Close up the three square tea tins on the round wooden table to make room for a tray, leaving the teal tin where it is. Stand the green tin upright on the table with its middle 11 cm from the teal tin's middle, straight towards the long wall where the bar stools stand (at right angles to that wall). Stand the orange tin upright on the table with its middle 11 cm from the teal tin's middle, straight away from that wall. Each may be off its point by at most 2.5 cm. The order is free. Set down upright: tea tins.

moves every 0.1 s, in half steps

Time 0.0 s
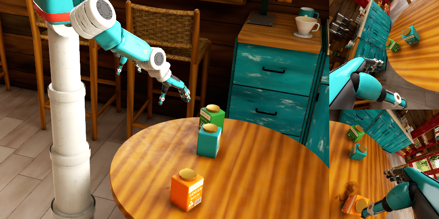C528 R511642529500600500589500547064t510492581i514569582m503570583r492570580l481569568e460575497 L475646585500600500411500454064t510508581i514431582m503430583r492430580l481431568e416593604

R498498502 L498498502
R501478494500508500500 L484498519
R509446484500520500500 L466500546
R515420477500530500500 L451500570
R518406473500536500500 L440500584
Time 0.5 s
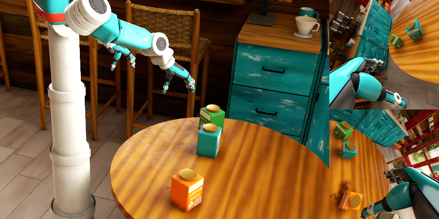C528 R514630525500600500595500531064t510492581i514569582m503570583r492570580l481569568e457572494 L468646596500600500411500454064t510508581i514431582m503430583r492430580l481431568e409592611

R520402471500538500500 L437500589
R522402472498538500500 L439500588e451468568
R523404470498538500500 L447500579
R523404470500538500500 L456498566
R523404470500536500500 L469498543
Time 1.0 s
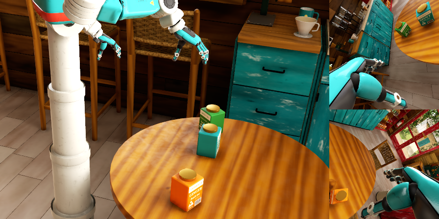C528 R520606517500600500600500499064t510492581i514569582m503570583r492570580l481569568e457564488 L455646616500600500411500454064t510508581i514431582m503430583r492430580l481431568e397584627

R523402470500536498500 L484500517
R518410473500534498500
R515424477500530500500
R509448484500520500500
hold
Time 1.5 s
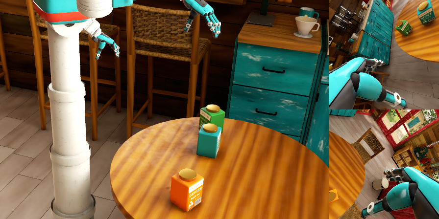C528 R525584510500600501596500471064t510492581i514569582m503570583r492570580l481569568e463559487 L454646618500600500411500454064t510508581i514431582m503430583r492430580l481431568e396583629

R496494499498502500500
hold
hold
R498500502
L498500502
L495500503
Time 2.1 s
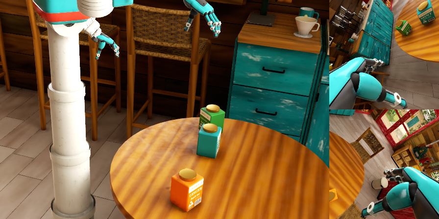C528 R525585510500600500595500470064t510492581i514569582m503570583r492570580l481569568e463559487 L454646618500600500411500454064t510508581i514431582m503430583r492430580l481431568e396583628

hold
hold
hold
R496500501 L496500499
R498504502e502508500 L496506499e498508498
R498512502e501522504 L498514502e495516493
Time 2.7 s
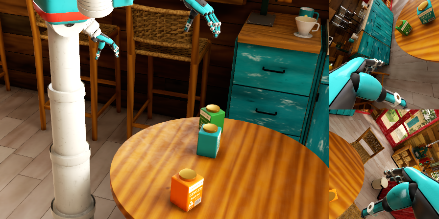C528 R525585511500600500596500470064t510492581i514569582m503570583r492570580l481569568e463560488 L453646618500600500411500454064t510508581i514431582m503430583r492430580l481431568e395583628

R496518501e501532506 L498520502e494524491
R496524501e501538504 L498524502e494530491
R496530501e501544504 L498530502e493536493
R498536502e501550506 L498538500e496540491
R498542502e501552506 L498544500e496544489
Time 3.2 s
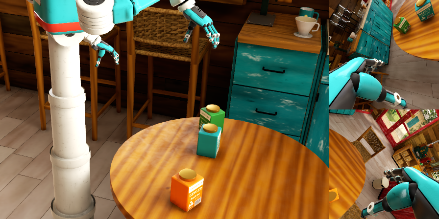C528 R525593511500600500596500470064t510492581i514569582m503570583r492570580l481569568e463571489 L453654618500600500411500454064t510508581i514431582m503430583r492430580l481431568e394592626

R496548499e499554506 L496548501e497546487
R496550499e497554505 L496550501e498546487
R496544501e499550504 L498544502e500544492
R498540502e501548504 L498542502e497544493
R498540502e501548504 L498542500e497544493
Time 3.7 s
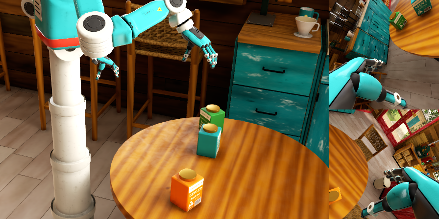C528 R525605510500600500595500470064t510492581i514569582m503570583r492570580l481569568e462585490 L453666618500600500411500454064t510508581i514431582m503430583r492430580l481431568e393604623

R496540501e501546504 L498540500e499542496
R496538501e499546504 L496540501e497542495
R496540501e501546504 L496542501e497542493
R498538502e502546502 L498540502e499542496
R498540502e502546502 L498540500e499542496
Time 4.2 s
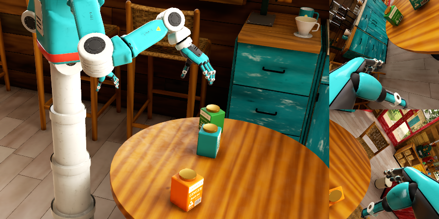C528 R525617511500600500595500470064t510492581i514569582m503570583r492570580l481569568e463598491 L453679618500600500411500454064t510508581i514431582m503430583r492430580l481431568e392616622

R496540501e502546502 L498540500e499542496
R496540501e501546504 L498542502e499542494
R498540500e501546504 L498542502e499542494
R498540500e502544502 L498540502e499542496
R496538501e502544502 L498538502e498542498
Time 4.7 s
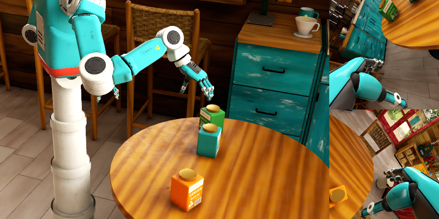C528 R525628511500600500596500470064t510492581i514569582m503570583r492570580l481569568e462610492 L453689618500600500411500454064t510508581i514431582m503430583r492430580l481431568e392628620

R496540501e501546504 L496542499e499542496
R498540502e501546504 L496542499e499542494
R498540502e501544504 L498540500e499542496
R498538502e502544502 L498540500e499542496
R496540499e501546504 L498542502e499542496
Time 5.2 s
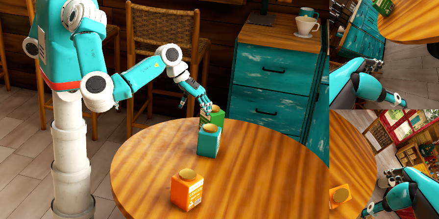C528 R525640511500600500596500470064t510492581i514569582m503570583r492570580l481569568e463622493 L453701618499600500411500454064t510508581i514431582m503430583r492430580l481431568e392639619

R496540499e501546504 L498542502e499542496
R498538502e502544502 L498540502e499542496
R498540502e502544502 L498540502e499542496
R496540501e501546504 L498540500e499542496
R496540501e501546504 L498542500e499542496
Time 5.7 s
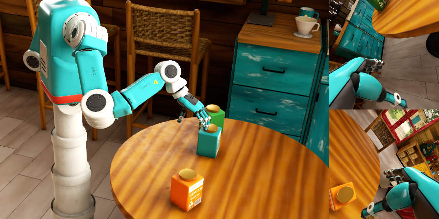C528 R525651511500600500595500470064t510492581i514569582m503570583r492570580l481569568e463635494 L453713618500600500411500454064t510508581i514431582m503430583r492430580l481431568e391650618

R498540502500500500500e501546504 L498542500e501542494
R498538500e503544505 L498538502e499540496
R498538500e502544502 L498538502e499540496
R498542502e501546504 L498542500e501542494
R498540502e501546504 L498542500e501542494
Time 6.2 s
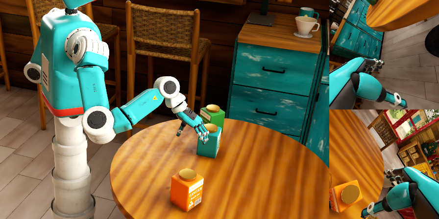C528 R525661511500600500595500470064t510492581i514569582m503570583r492570580l481569568e463647495 L453723618500600500411500454064t510508581i514431582m503430583r492430580l481431568e391662616

R496540501e501544504 L498540502e499542494
R496540501e501546504 L498540502e499542494
R498540500e501546504 L498542500e501542494
R498536500e503544505 L498540500e501540496
R498538500e501544504 L498538502e499540494
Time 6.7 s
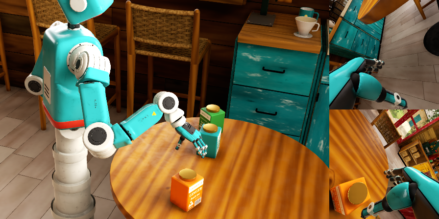C528 R525674511500600500595500470064t510492581i514569582m503570583r492570580l481569568e463660496 L453735618499600500411500454064t510508581i514431582m503430583r492430580l481431568e391673615

R498538502e501546504 L498540502e500540492
R498536502e503546505 L498538500e500540492
R496530501e505544503 L498532500e497538493
R496524501e505538503 L500524502e495534495
R498518500e505528503 L500518502e497524493
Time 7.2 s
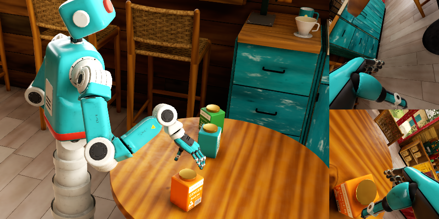C528 R525682511500600500595500470064t510492581i514569582m503570583r492570580l481569568e464672497 L453744618499600500411500454064t510508581i514431582m503430583r492430580l481431568e390683613

R498512500e503518505 L498512500e500514492
Re501510504 L498506500e502506492
hold
hold
R496518501
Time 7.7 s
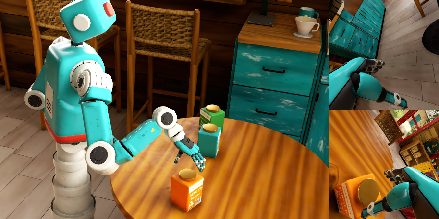C528 R525684510500600500595500470064t510492581i514569582m503570583r492570580l481569568e464674498 L453746618500600500411500454064t510508581i514431582m503430583r492430580l481431568e390685611

R496536501
R496536501
R496528499
R498520500
R498514502
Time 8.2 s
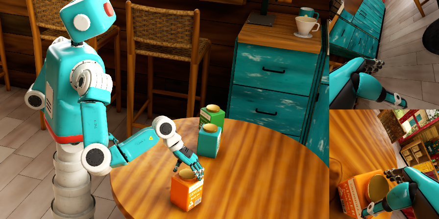C528 R525692510500600500595500470064t510492581i514569582m503570583r492570580l481569568e460677500 L453746618500600500411500454064t510508581i514431582m503430583r492430580l481431568e390685611

R498508502
hold
hold
Rt500505501i500496501m500494500r500495500l500497502
R498498500502498500500i500495501
Rt500507501i500493501r500495500l500496502
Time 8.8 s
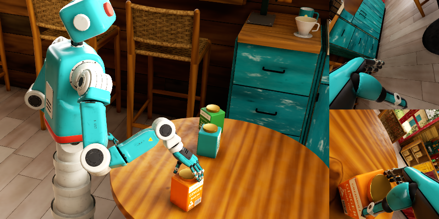C528 R525693511500600500596500471064t510494582i514569582m502569582r492567580l481567568e460677500 L453746618500600500411500454064t510508581i514431582m503430583r492430580l481431568e390685611

Rt500506500i500494500m500499500r500495500l500496502
Rt500505500i500495500r500495500
Rt500505500i500494500r500495500l500497501
R498500502t500506500i500494500r500495500l500496501
Rt500506500i500493500r500495500
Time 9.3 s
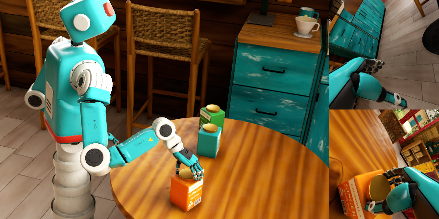C528 R525693511500600501596500471054t510501582i514562582m502568582r492559580l481561571e460677500 L453746618500600500411500454064t510508581i514431582m503430583r492430580l481431568e390685611

Rt500506500i500493500r500495500l500492501
Rt500501500i500493500r500495500
Rt500502501i500498501m500498501r500501500l500496501
Rt501514500i500493501m500495501r500501500l500504500
Rt501526497i500488500m500492501
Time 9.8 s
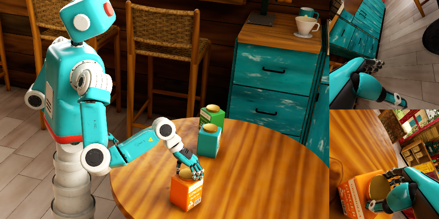C528 R525693511500600500596500471051t510503582i514559583m502568583r492557580l481556572e460677500 L453746618500600500411500454064t510508581i514431582m503430583r492430580l481431568e390685611

Rt502533492i500483498m501490500r500496500
R498500502t502531493m501489500
R501488506500498500500i499483498m501488500
R505476515500494500500i499480498m500497501r501495499
R511470537500488500500m500499501r501494499
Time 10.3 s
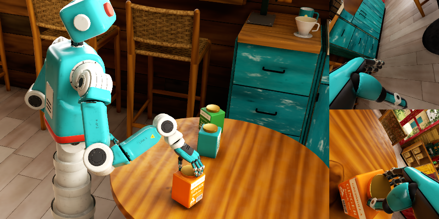C528 R526690513500600500597500474045t510506582i515559583m503562583r491557580l481558572e462676500 L453746618499600500411500454064t510508581i514431582m503430583r492430580l481431568e390685611

R516472560500482500500
R524480582500476500500
R531492596500474500500
R532496603500472498500
R532498603500472498500
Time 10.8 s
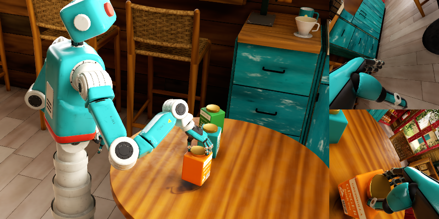C528 R534687537500600500600500497045t510506582i515559583m503562583r491557580l481558572e477673503 L453746618499600500411500454064t510508581i514431582m503430583r492430580l481431568e390685611

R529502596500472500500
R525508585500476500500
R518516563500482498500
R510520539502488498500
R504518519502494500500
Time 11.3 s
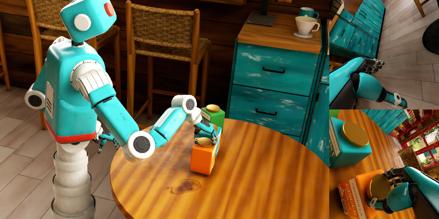C528 R540691554500600500599500514045t510506582i515559583m503562583r491557580l481558572e487674514 L453746618500600500411500454064t510508581i514431582m503430583r492430580l481431568e390685611

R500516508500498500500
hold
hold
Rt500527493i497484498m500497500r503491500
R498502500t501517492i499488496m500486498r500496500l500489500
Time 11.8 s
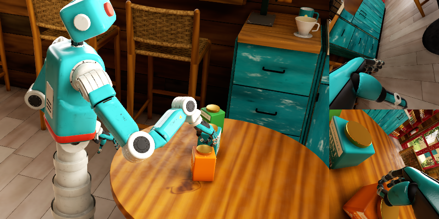C528 R540693555500600500599500514009t512531577i514541581m503560583r492552580l481558572e487675515 L453746618500600500411500454064t510508581i514431582m503430583r492430580l481431568e390685611

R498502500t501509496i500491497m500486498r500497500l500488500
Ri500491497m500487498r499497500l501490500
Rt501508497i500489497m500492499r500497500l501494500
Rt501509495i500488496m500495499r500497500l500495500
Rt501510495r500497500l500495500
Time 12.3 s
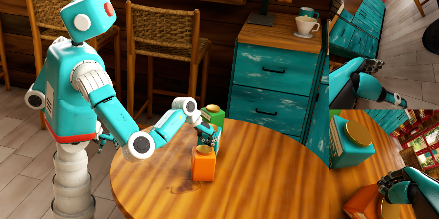C528 R540693555500600500599500514000t512535577i515538582m503544581r492547580l482545573e487675515 L453746618500600500411500454064t510508581i514431582m503430583r492430580l481431568e390685611

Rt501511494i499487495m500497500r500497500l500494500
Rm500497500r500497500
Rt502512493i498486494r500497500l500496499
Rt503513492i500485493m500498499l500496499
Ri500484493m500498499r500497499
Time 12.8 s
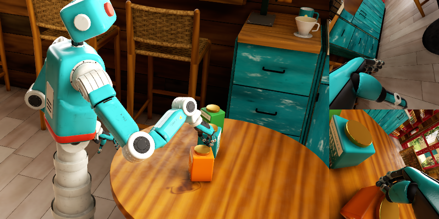C528 R540693554500600500599500514000t510540575i515532580m503541580r492543580l482539572e487675515 L453746618500600500411500454064t510508581i514431582m503430583r492430580l481431568e390685611

Rt503511493i497488495
Rm500497500
Rr500499500
Ri498492496
R496488499t502503499i499496498m501500500r500503501l499502501
R496474497t500483508i500513504m500512502r500513503l499511502
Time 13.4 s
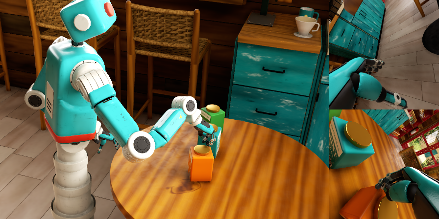C528 R540692554500600500599500514000t510540576i515530580m503541581r492542580l481540573e487675515 L453746618500600500411500454064t510508581i514431582m503430583r492430580l481431568e390685611

R495462485t500462508i501530504m500522502r500520502l498522499
R490458469t500456505i499533502m500525501r500523500l499522497
R486470458500502500500t501466500i499526498r500516498l501517495
R485492456i498513498m500508499l502509496
R488502469i499505499l501504498
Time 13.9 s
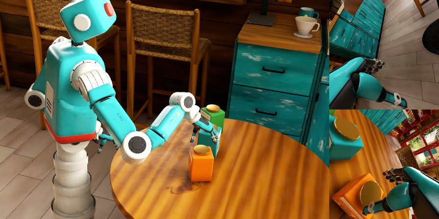C528 R537685545500600500599500514063t510495582i514567583m502567583r492567580l482565570e485672509 L453746618500600500411500454064t510508581i514431582m503430583r492430580l481431568e390685611

Rt500498500r500501500
Rm500501500
hold
R498498500
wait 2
R496498499
hold
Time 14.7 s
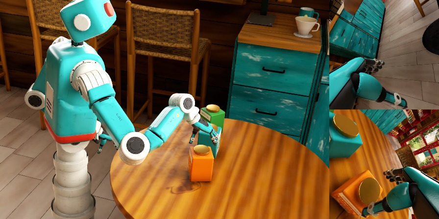C528 R537685545500600500599500514064t510494582i514568583m502568583r492568580l481567569e484671508 L453746618500600500411500454064t510508581i514431582m503430583r492430580l481431568e390685611

R496498499
hold
hold
R498516502
R500530502
R498530502
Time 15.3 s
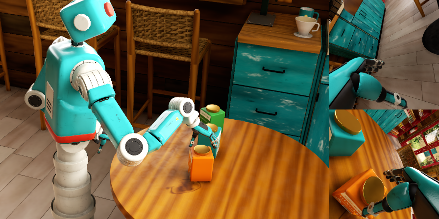C528 R537689545500600500599500514064t510494582i514568583m502568583r492568580l481567569e483673508 L453746618500600500411500454064t510508581i514431582m503430583r492430580l481431568e390685611

R498524502
R498518500
R498512500
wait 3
R498500500
Rt500506500i500497500m500495500r500495500l500496502
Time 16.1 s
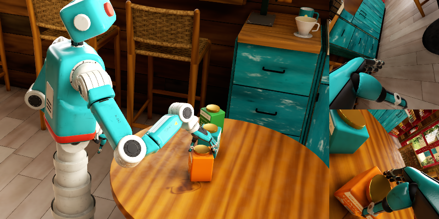C528 R537693545500600500599500514064t510494582i514568583m502568583r492568580l481567569e482674508 L453746618500600500411500454064t510508581i514431582m503430583r492430580l481431568e390685611

Ri500496500
R498500502500498500500t500506500i500495500m501500500r500495500
Rt500506500i500494500m500501500r500495500l500496502
R496500499t500507500i500494500r500495500l500496502
Ri500496500r500495500l500496501
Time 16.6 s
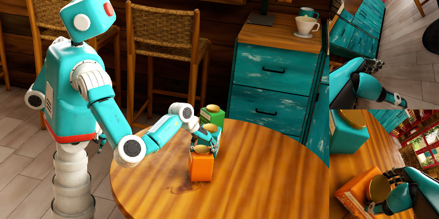C528 R537693545500600500599500514055t510500582i514563582m502567582r492560580l481561571e482674508 L453746618500600500411500454064t510508581i514431582m503430583r492430580l481431568e390685611

Rt500507500i500499500r500495500l500495501
Rt500508501i500495501m500497501r500499500l500499500
Rt501519499i500489501m500494501
Rt502529495i500483500m500491500r500498500
Rt502532493i500483499m500491500r500496500
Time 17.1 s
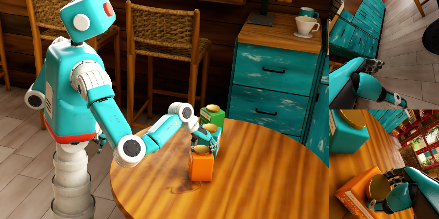C528 R537693545500600500599500515049t510504582i514559583m502566583r492558580l482558572e482674508 L453746618500600500411500454064t510508581i514431582m503430583r492430580l481431568e390685611

Rm500490500
Ri500483499m501489500r500496500
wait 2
R499490504500504500500
R500478508500508500500
R503472517500518500500
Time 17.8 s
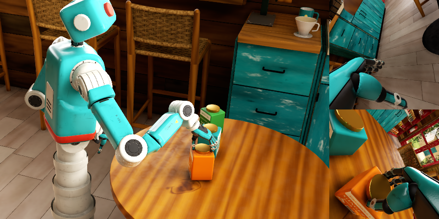C528 R538692545500600500599500512048t510505582i514559583m503566583r491557580l482558572e483674509 L453746618499600500411500454064t510508581i514431582m503430583r492430580l481431568e390685611

R503472525500528500500
R505484534500532500500
R507502536500532500500
R506514530500526498500i499482498m500495500r501495500
R502520521500520498500
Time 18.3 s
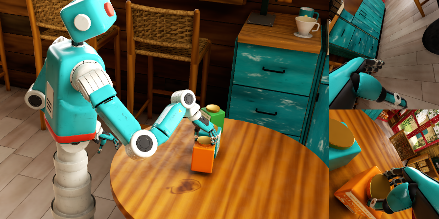C528 R540690553500600500599500485045t510506582i515560583m503562583r491558580l482558572e489676520 L453746618500600500411500454064t510508581i514431582m503430583r492430580l481431568e390685611

R500520510
R499514504
R498506500500500500500
hold
hold
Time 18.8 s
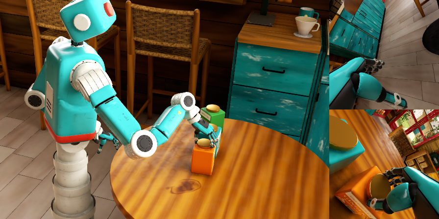C528 R540693555500600500598500480045t510506582i515560583m503562583r491558580l482558572e488677521 L453746618500600500411500454064t510508581i514431582m503430583r492430580l481431568e390685611

R498498500
hold
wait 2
R498500500500502500500t502525494i498484498m500497500
R498502500t501511499i499493500m500499500r501498500
R498502500500502500500t500499500i500501500m500501500r500501500l500501500
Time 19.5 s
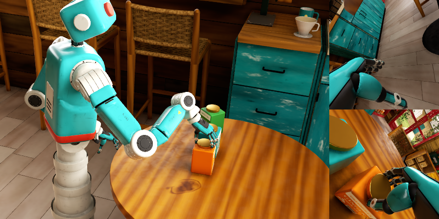C528 R540693555500600500598500479046t510505582i515560583m503562582r492558580l482558572e488677522 L453746618500600500411500454064t510508581i514431582m503430583r492430580l481431568e390685611

Rt500497500i500503500m500503500r500503500l500502500
Rt500496499i500504500m500505500r500505500l500504499
Rt500486498i500508499m500508500r500509500l500508496
Rt501486498i500507499m500509500
Rt500492499i499502500m499508500
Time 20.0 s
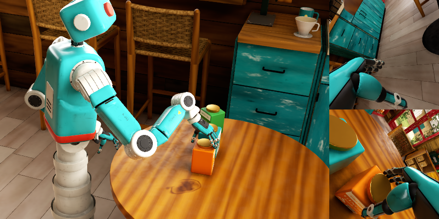C528 R540693555500600500598500479064t510491581i515569582m503571583r491567581l482565569e488677522 L453746618500600500411500454064t510508581i514431582m503430583r492430580l481431568e390685611

Rt500500501m499503500
R497484504t500503501m500499500
R498462510m500496500
R505452534509502498500m500496500
R512454562521506496500m500497500
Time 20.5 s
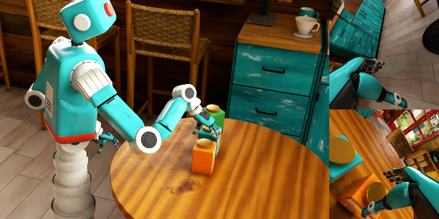C528 R542686560501600505597500478064t510493582i514567583m503569582r491568580l482566569e491676525 L453746618500600500411500454064t510508581i514431582m503430583r492430580l481431568e390685611

R513468584528508493500t500501500
R515486597530508492500
R516498601530508492500
R518500602531508490500
R518500602531508490500
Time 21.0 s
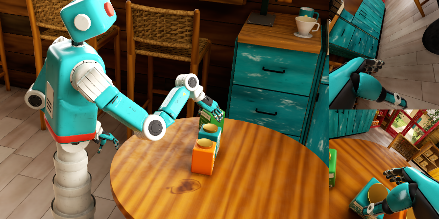C528 R547683587510594532595500470064t510494582i514567583m503568582r491568580l482567569e494675544 L453746618500600500411500454064t510508581i514431582m503430583r492430580l481431568e390685611

R516500601531508490500e504480558
R516500599531508490500e511468547
R519500598531508490500e507464555
R517504587527508489500e498468559
R512506572522508490500
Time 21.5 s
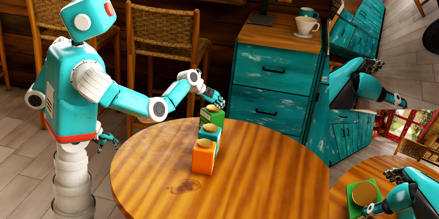C528 R552684612520583552593500464064t510494582i514567583m503568582r491568580l482567569e495668559 L453746618500600500411500454064t510508581i514431582m503430583r492430580l481431568e390685611

R507504544515504495500
hold
R498500500
hold
hold
R499498496i500501500m500498500
